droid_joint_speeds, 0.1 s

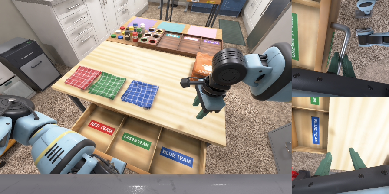R joints 118 49 -94 120 87 -86 -19, 438 -204 873, 0 0 -100, 100 0 0, 48. L joints 98 27 -122 140 39 -82 13, 231 105 704, 11 -4 -99, -93 34 -12, 12. Torso joints 376. Base. Head 0 53. Camera 200 0 1270, 60 0 -80, 0 -100 0

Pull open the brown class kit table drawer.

[0.00, 0.00, 0.00, 0.00, 0.00, 0.00, 0.00, 0.56, 0.00, 0.00, 0.00, 0.00, 0.00, 0.00, 0.00, 0.95, 0.000, 0.000, 0.000, 0.00, 0.00, 0.00]
